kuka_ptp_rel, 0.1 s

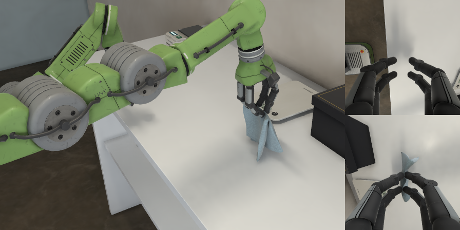R joints -14 84 -3 21 142 109 -21, 762 -40 1039, 21 0 -98, -98 0 -21, 0, tips 18 -3 147, 18 11 148, -18 8 147, -18 -8 147. L joints 10 -12 85 53 120 151 -71, 535 268 995, 21 0 -98, 98 0 21, 25, tips 19 20 147, 18 -20 146, -18 -20 147, -18 20 147. Torso joints 686. Camera 187 -792 1599, 34 78 -52, 89 -44 -7

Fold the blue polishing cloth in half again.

R: GRIP(0.4)
L: GRIP(24.7)
